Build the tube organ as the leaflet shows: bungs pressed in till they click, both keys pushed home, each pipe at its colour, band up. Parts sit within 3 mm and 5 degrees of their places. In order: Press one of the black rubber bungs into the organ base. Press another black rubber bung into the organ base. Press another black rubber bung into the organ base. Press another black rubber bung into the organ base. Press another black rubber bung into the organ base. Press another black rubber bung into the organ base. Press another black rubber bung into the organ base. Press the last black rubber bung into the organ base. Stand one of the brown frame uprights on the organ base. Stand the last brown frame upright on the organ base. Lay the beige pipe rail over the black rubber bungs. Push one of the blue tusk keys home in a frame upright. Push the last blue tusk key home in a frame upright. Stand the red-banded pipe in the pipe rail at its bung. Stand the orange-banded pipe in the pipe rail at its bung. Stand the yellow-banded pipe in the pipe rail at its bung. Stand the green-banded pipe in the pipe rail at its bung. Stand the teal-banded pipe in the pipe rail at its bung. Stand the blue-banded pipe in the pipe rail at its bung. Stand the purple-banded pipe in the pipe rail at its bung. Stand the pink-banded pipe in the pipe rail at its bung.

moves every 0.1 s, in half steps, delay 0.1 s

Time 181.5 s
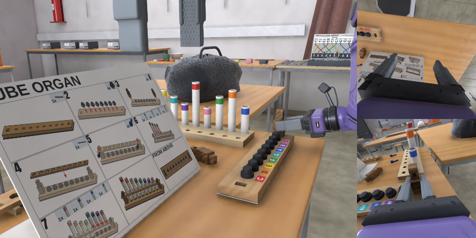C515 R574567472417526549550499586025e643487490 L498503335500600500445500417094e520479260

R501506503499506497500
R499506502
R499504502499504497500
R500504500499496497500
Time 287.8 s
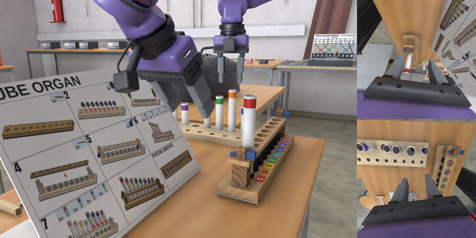C515 R539535476500600498596500471043e617453493 L506530377537582544423501564061e504460274

R517520575500500500503
R508526549
R503530527500500500496
R502524511
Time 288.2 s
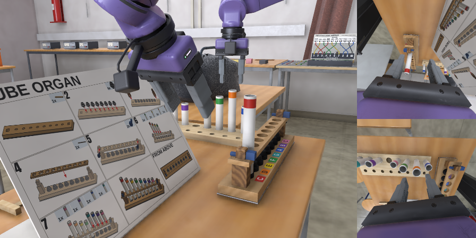C515 R542538489500600499596500471046e621455494 L506530377537582544423501564061e504460274

hold
hold
hold
hold
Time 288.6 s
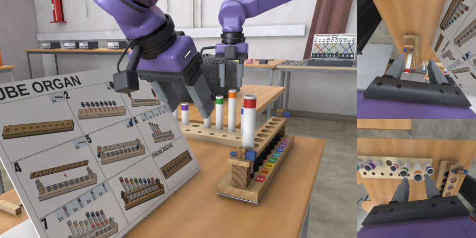C515 R542541490500600499596500471041e620456494 L506530377537582544423501564061e504460274

R503502499
R504506501500500500503
R507512500
R507518500502500501493
R507524500
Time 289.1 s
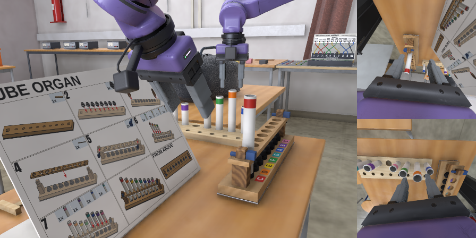C515 R542541490500600499596500471044e621456494 L506530377537582544423501564061e504460274

R504530501
R502530501
R501528503
R499522502
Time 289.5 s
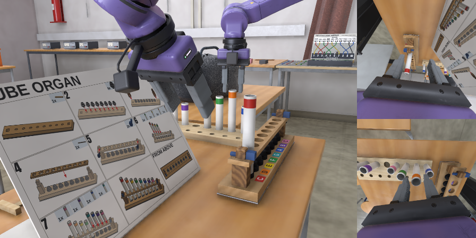C515 R543545491499600500596501471037e621458494 L506530377537582544423501564061e504460274

R500518500
R500512500
hold
hold
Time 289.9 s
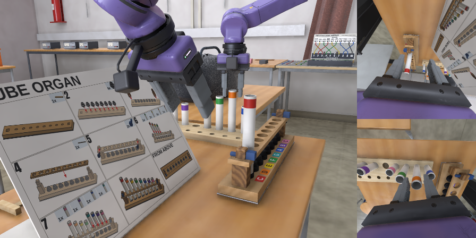C515 R543548491499600500596501471037e620459494 L506530377537582544423501564061e504460274

R500500500500500500462
hold
hold
hold
